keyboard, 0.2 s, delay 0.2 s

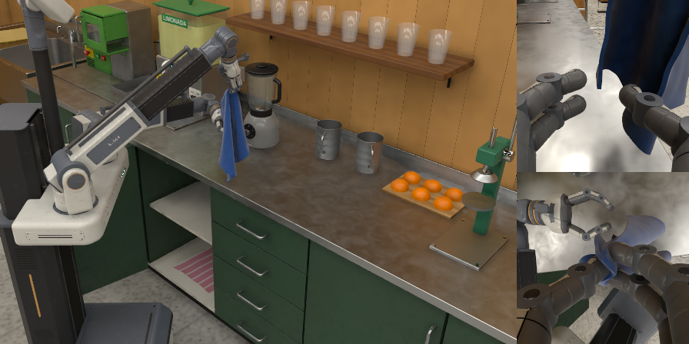R -93 759 2013, 5 89 46, 58 35 -73, 0, tips 0 -3 145, 12 12 147, -12 10 146. L -88 996 2123, 51 18 -84, -85 0 -52, 26, tips 0 22 145, 12 -21 147, -12 -21 147. Camera 2073, 0 49 87, 100 -1 0

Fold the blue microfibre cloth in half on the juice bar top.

L> d8 f1 s11 e1
